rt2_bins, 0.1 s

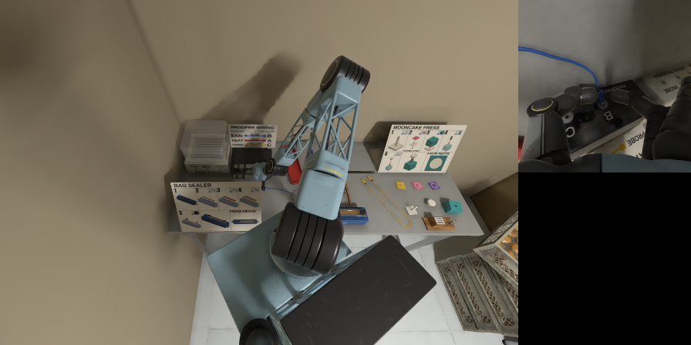R 576 -146 46, 53 20 -82, 40 80 45, 21, tips 0 -23 158, 30 125 157, 0 21 160, -30 122 159. Base. Head -32 57. Camera 0 167 1097, 46 -28 -84, -52 -85 0

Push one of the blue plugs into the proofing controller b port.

0 128 127 128 123 126 130 220 128 128 128 128 128 128 128 128 128 128 128 128 128 128 128 128 128
